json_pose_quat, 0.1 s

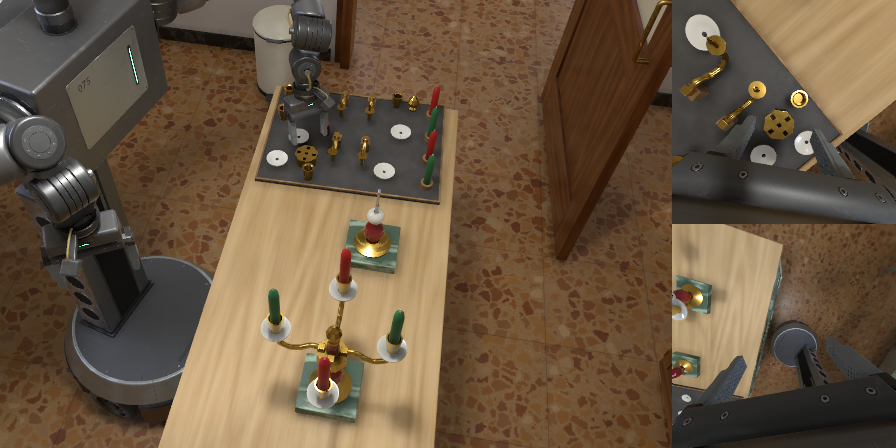R 360 -359 1240, 0 0 -100, -72 -70 0, 110. L 407 358 941, 13 -14 -98, -62 -79 3, 76. Base. Camera 951 -783 2200, -23 57 -79, 91 41 4
{"right": {"position": [0.360, -0.359, 1.240], "rotation": [0.001, 0.921, -0.390, 0.000], "gripper": 0.110}, "left": {"position": [0.407, 0.358, 0.941], "rotation": [0.044, 0.941, -0.324, 0.083], "gripper": 0.076}, "base": [0.000, 0.000, 0.000]}

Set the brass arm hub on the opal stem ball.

{"right": {"rotation": [0.000, 0.921, -0.389, 0.001]}, "left": {"position": [0.395, 0.367, 0.905], "rotation": [0.023, 0.953, -0.293, 0.069]}}
